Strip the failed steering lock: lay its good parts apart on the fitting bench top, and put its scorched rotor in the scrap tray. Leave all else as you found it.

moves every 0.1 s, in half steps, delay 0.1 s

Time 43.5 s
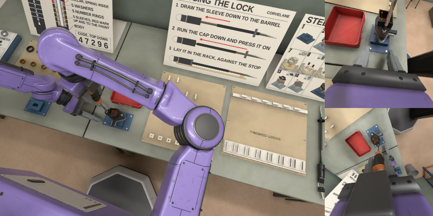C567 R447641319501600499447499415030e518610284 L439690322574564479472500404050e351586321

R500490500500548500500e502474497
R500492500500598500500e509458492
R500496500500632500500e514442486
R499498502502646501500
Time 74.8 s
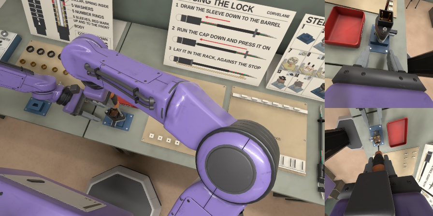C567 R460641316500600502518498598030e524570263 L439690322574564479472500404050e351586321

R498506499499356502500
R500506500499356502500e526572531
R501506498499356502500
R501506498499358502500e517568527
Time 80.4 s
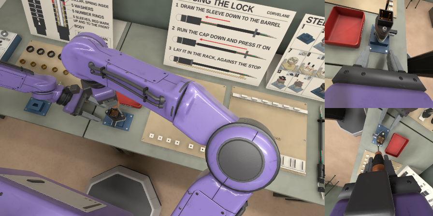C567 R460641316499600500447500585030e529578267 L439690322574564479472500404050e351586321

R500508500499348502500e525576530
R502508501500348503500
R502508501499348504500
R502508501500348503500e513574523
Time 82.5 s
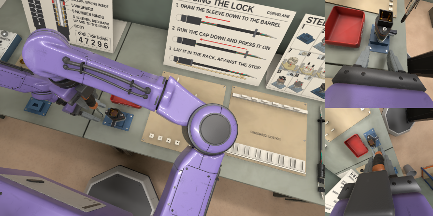C567 R445635313501600498447499415030e520596281 L439690322574564479472500404050e351586321

hold
hold
R500500500500532500500
R499500502501568498500
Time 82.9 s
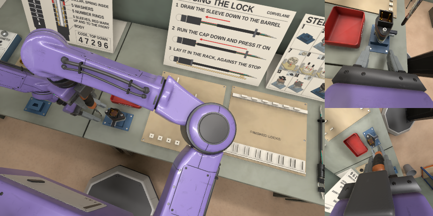C567 R445635312501600498447499415030e520596281 L439689322574564479472500404050e351586321

R502500501503602500500e502450481
R500498500503620500500
R500498500503630500500e497442475
R500498500503632500500
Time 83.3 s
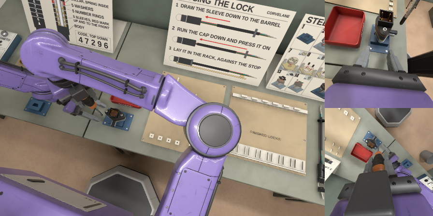C567 R445635313501600499408500461030e520586277 L439690322574564479472500404050e351586321

R500498500503634500500e490440471
R500498500503634500500
R500498500502634501500
R500500500502632501500e478440467
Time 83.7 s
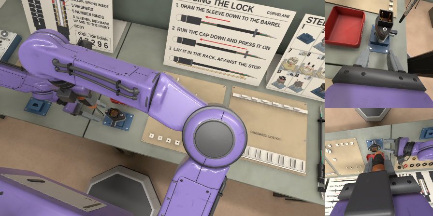C567 R445635313500600500405500530030e518578273 L439690322574564479472500404050e351586321

R500498500502632501500
R500500503502634501500
R502498501502634501500e464446461
R500498500502634501500
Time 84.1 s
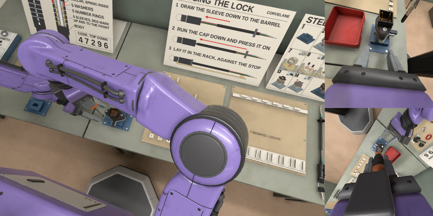C567 R445635313500600501455499589030e514568267 L439690322574564479472500404050e351586321

R500498500500634503500
R500498500500632503500e456454459
R500498500500618503500
R502500501502600501500
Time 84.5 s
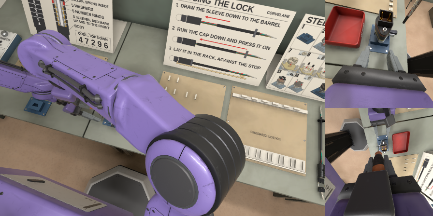C567 R444635313499600501533499594030e507559260 L439690322574564479472500404050e351586321

R502500501502564501500
hold
hold
hold
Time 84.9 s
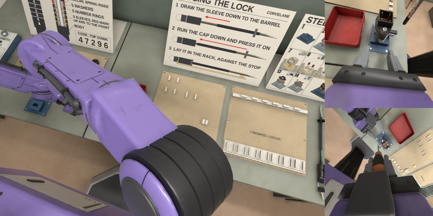C567 R444635313500600502571499570030e501555255 L439690322574564479472500404050e351586321

hold
R498498499498532499500
R498498499497568500500
R500498500499602502500e452480470
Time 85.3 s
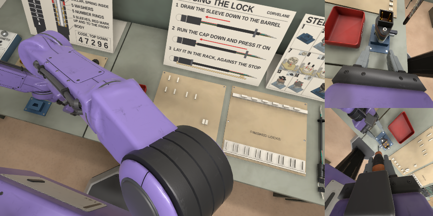C567 R445635313500600502575499567030e501554255 L439690322574564479472500404050e351586321

R501500498500618500500e457482474
R501500498500626500500e471490482
R503500500500630500500e483496492
R503500500500630500500e491500498
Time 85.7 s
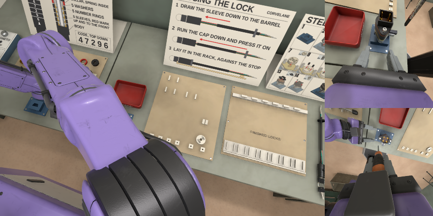C567 R445635313501600501600499507030e493551251 L439689322574564479472500404050e351586321

R503498500500628500500e497500500
R501498498500616500500e496500499
R498498499500598500500e499500502
R500500500501564498500
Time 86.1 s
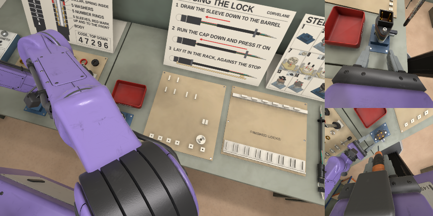C567 R445635313501600500577499436030e492551250 L439690322574564479472500404050e351586321

R500500500501532498500e502500504
hold
hold
hold
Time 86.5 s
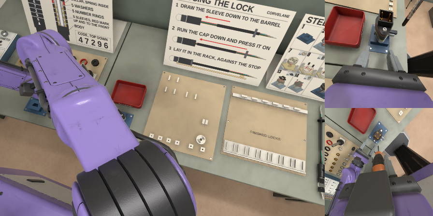C567 R445635313502600500556499417030e492551251 L439690322574564479472500404050e351586321

R505498519
R516496538
R549496534
R581500514
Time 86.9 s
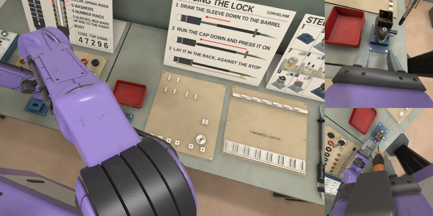C567 R446635316502600500556499417030e492552252 L439689322574564479472500404050e351586321

R587512493
R572522483500502497500
R543528488e524502496
R517528495
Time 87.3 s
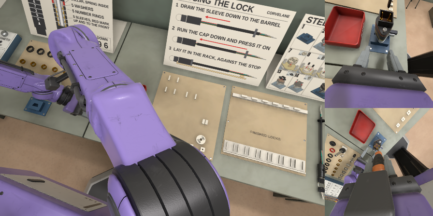C567 R459637317502600500556499417030e499551250 L439690322574564479472500404050e351586321

R504524501
R500520500500492500500
R501514498500452500500
R500508500500406500500
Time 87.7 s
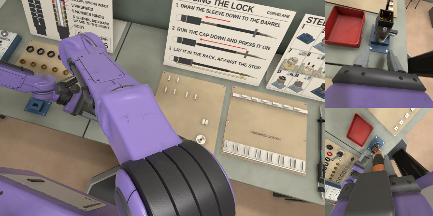C567 R461641316504600500558498419030e502552252 L439690322574564479472500404050e351586321

R499508502499372502500e569534532
R498508503499358502500e578544537
R499506504499356502500e578550537
R499506502499356502500
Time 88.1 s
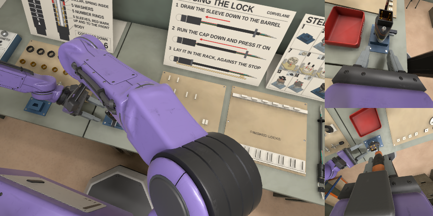C567 R461641316503600502595498468030e510556255 L439690322574564479472500404050e351586321

R497506500499356502500e567560535
R497506500502362501500
R499506502500402503500
hold
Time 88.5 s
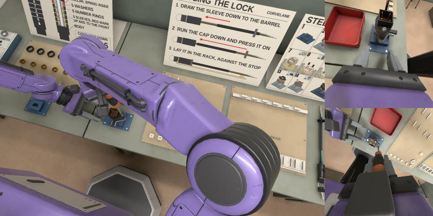C567 R461641316501600503587498550030e521565261 L439690322574564479472500404050e351586321

hold
R497506500500496500500
hold
hold
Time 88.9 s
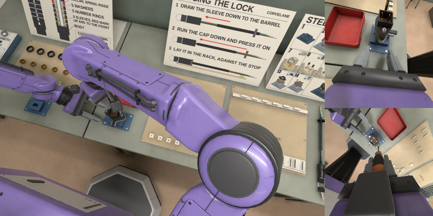C567 R461641316499600503574498568030e524568262 L439689322574564479472500404050e351586321

R500506500500452500500e520528513
R498506499499406502500
R498506499499370502500
R498506499499360502500e536568529
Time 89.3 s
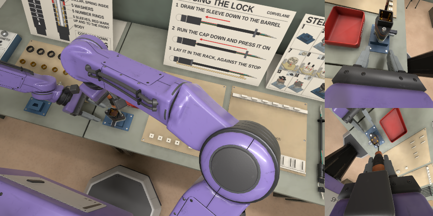C567 R460641316500600503556498583030e526571264 L439690322574564479472500404050e351586321

R498506499499358502500
R498506499499358502500e528572530
R498506499499358502500
R500506497499356502500e517570527
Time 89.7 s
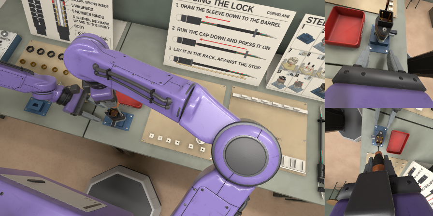C567 R460641316498600501466498594030e531584269 L439689322574564479472500404050e351586321

R500506497499356502500
R500506497499358502500e508570525
R501506498499358502500
R501506498499358502500e500568523
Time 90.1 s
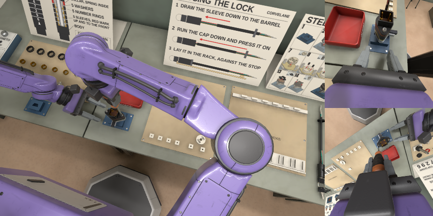C567 R460641316498600499407499536030e533595273 L439689322574564479472500404050e351586321

R501506498499356502500
R501506498499356502500e491566521
R500506500499356502500
R500506500499366502500e489564517
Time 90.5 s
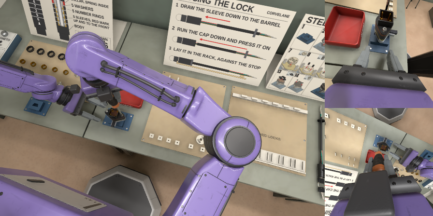C567 R461641315500600498407499463030e532602276 L439690322574564479472500404050e351586321

R500506500499404502500
hold
R500506500499482502500
hold
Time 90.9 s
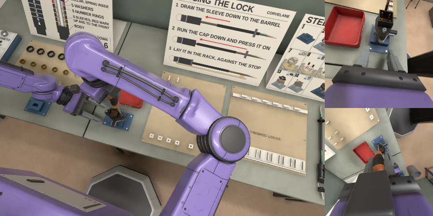C567 R461641316502600498445499416030e531610278 L439690322574564479472500404050e351586321

hold
R500498500
R500492500499508502500
R498490499499550502500
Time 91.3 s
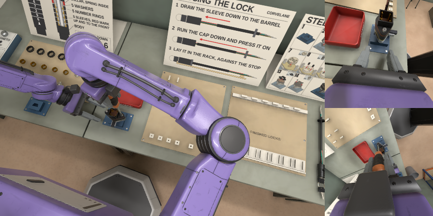C567 R461641316502600498447499415030e531610278 L439690322574564479472500404050e351586321

R498490499500598500500e506454489
R497494498500632500500e511444483
R497498500500646500500
R497498500500648500500e506438479
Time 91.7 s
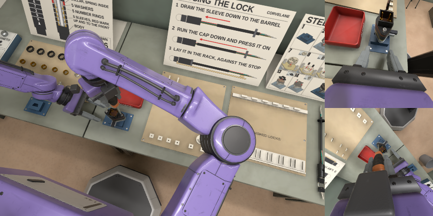C567 R461640315500600497415499448030e532604276 L439690322574564479472500404050e351586321

R499498502500650500500
R499498502500650500500e502438476
R499498502500650500500
R499500502500648500500e494440475
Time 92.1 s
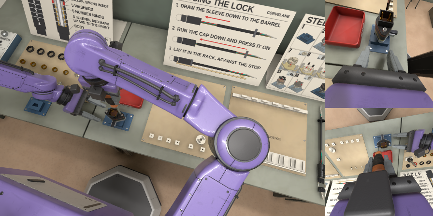C567 R460640316498600498406499534030e532592273 L439690322574564479472500404050e351586321

R500500503500648500500
R500498503500648500500e486438473
R502498501500650500500
R502498501500650500500e474436469
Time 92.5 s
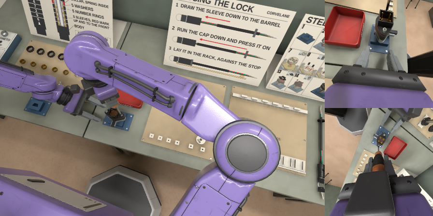C567 R460640316497600501468499595030e531581268 L439690322574564479472500404050e351586321

R502498501500650500500
R502498501500648500500e461438469
R503498500500648500500
R503498500500648500500e449440467
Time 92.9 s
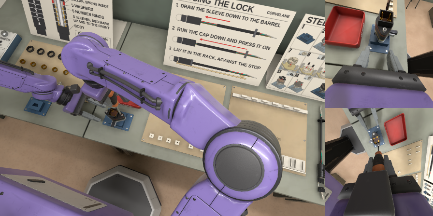C567 R460640316499600503563499578030e523567261 L439690322574564479472500404050e351586321

R503500500500650500500
R503500500500650500500e437446467
R503498500500650500500
R503498500500648500500e428456465
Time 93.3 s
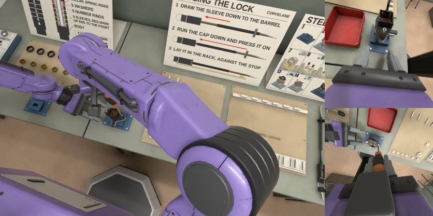C567 R461640316501600502599499510030e515559257 L439690322574564479472500404050e351586321

R503500500501640498500
R501506498501598498500
R501510498500544500500
R500510500500466500500e523510513
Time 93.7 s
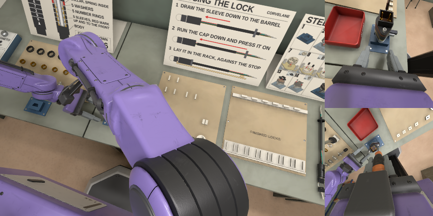C567 R461640316503600501576498435030e503553251 L439690322574564479472500404050e351586321

R502506501500406500500e556526526
R500504500499368502500
R499504502499354502500e578548537
R499504502499348502500
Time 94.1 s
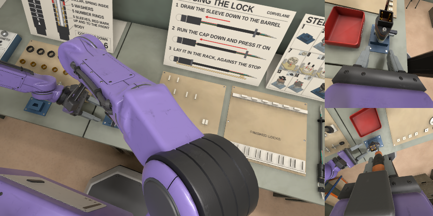C567 R461641316503600502594498467030e509555254 L439689322574564479472500404050e351586321

R499504502500348500500e573560537
R499504502500348500500
R497504500500348500500e561568536
R497504500499348502500
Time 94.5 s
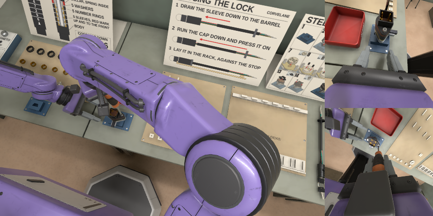C567 R461641316501600503585498553030e520564260 L439690322574564479472500404050e351586321

R498504499499348502500e548574533
R498504499499348502500
R498504499500348503500e538576530
R498504499499348502500
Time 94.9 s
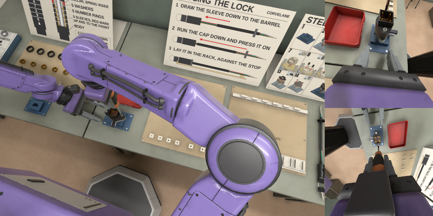C567 R460641316499600502511498599030e528575266 L439690322574564479472500404050e351586321

R500504497498348503500e525576530
R501504498498348503500
R501504498498348503500e514576527
R501504498499348502500
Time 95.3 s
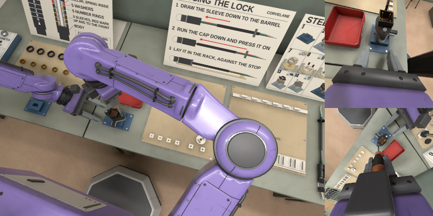C567 R460641316498600499422499562030e532590272 L439690322574564479472500404050e351586321

R501504498499348502500e504572524
R501504498499348502500
R501504498499348502500e495572522
R503504500499348502500
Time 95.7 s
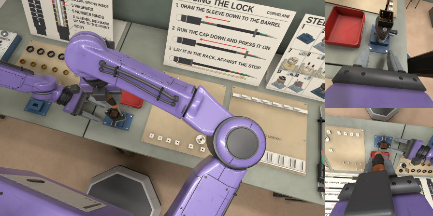C567 R460641316500600498401499489030e532598275 L439690322574564479472500404050e351586321

R503504500499356502500e491570518
R503504500499398502500
R502504501499446502500
hold
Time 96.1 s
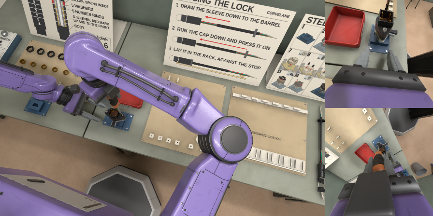C567 R461641315502600498444499417030e531609278 L439690322574564479472500404050e351586321

R500504500
hold
hold
R500498500
R500492500499508502500
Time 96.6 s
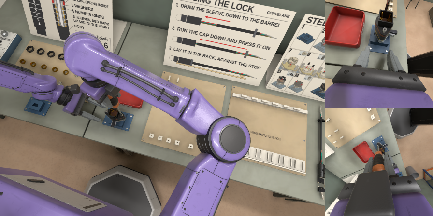C567 R461641316502600498447499415030e531609278 L439690322574564479472500404050e351586321

R500490500499550502500
R498492499499598502500e507452488
R498494499500632500500e512444482
R498498499500644500500
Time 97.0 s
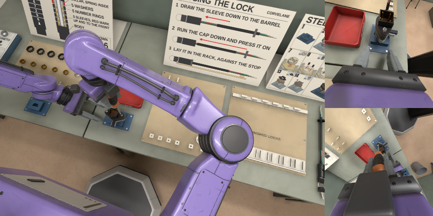C567 R461640315501600497428498431030e531605277 L439690322574564479472500404050e351586321

R499498502500648500500e507440478
R499498502500648500500
R498498503502650501500e502440476
R499498502500650500500
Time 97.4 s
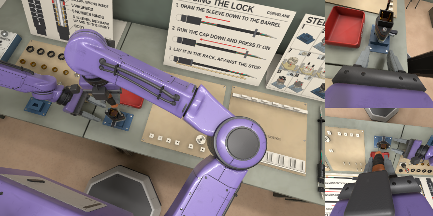C567 R460640316498600497403498523030e532591272 L439690322574564479472500404050e351586321

R500500503500650500500e493438474
R500498503500648500500
R500498503500648500500e481436472
R502498501500648500500
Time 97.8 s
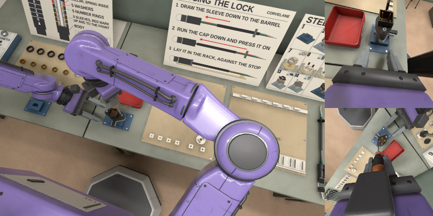C567 R460640316497600500447498585030e531583269 L439690322574564479472500404050e351586321

R502498501500650500500e471436469
R502498501500650500500
R502498501500650500500e458438469
R503498500500648500500
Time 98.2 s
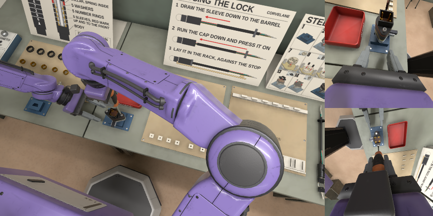C567 R460640316498600502534498594030e526572263 L439690322574564479472500404050e351586321

R503498500500648500500e447440468
R503498500500648500500
R503500500500650500500e432446466
R503500500500650500500
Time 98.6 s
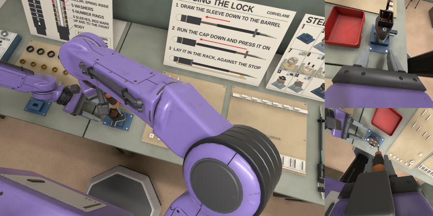C567 R461640316501600503594498533030e517561258 L439690322574564479472500404050e351586321

R501498498500650500500e425458466
R501498498500640500500
R501504498500598500500
R501512498500544500500
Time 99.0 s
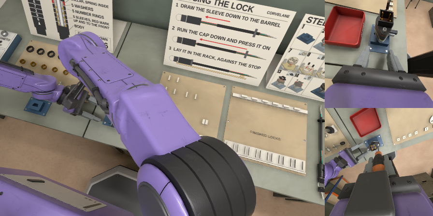C567 R461640316503600501585498447030e504553252 L439690322574564479472500404050e351586321

R500512500500468500500e521510512
R500508500500406500500e555524524
R502504501500366500500e575536531
R500504503500352500500
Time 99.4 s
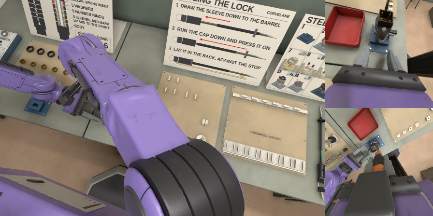C567 R461641316503600502585498448030e504553252 L439689322574564479472500404050e351586321

R500504503500348500500e577552538
R499504502500348500500
R499504502500348500500e570564538
R499504502499348502500
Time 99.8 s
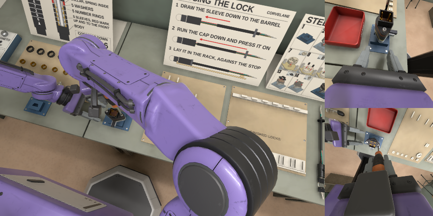C567 R461641316501600503594498533030e517561258 L439690322574564479472500404050e351586321

R499504502499348502500e555572536
R497504500499348502500
R498504499500348503500e543574532
R498504499500348503500
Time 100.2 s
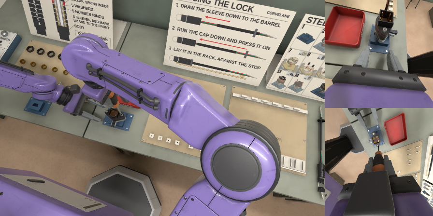C567 R460641316499600502533498594030e526572264 L439690322574564479472500404050e351586321

R500504497500348503500e532576531
R500504497499348502500
R500504497499348502500e520574529
R501504498499348502500
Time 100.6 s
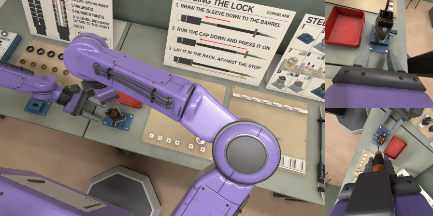C567 R460641316498600500437499578030e532586270 L439690322574564479472500404050e351586321

R501504498498348503500e509574527
R501504498498348503500
R501504498499348502500e501574524
R501504498499348502500
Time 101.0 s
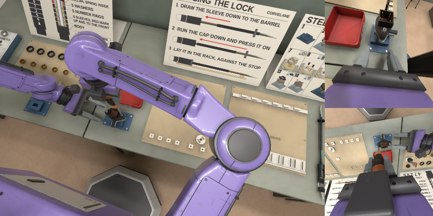C567 R460641316499600498401499511030e532594273 L439690322574564479472500404050e351586321

R503504500499348502500e493572522
R503504500499358502500
R502504501499398502500
hold
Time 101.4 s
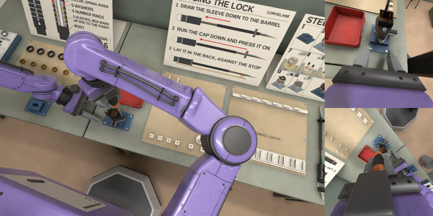C567 R461641315502600498435499424030e531606277 L439690322574564479472500404050e351586321

hold
hold
R500504500499498502500
hold
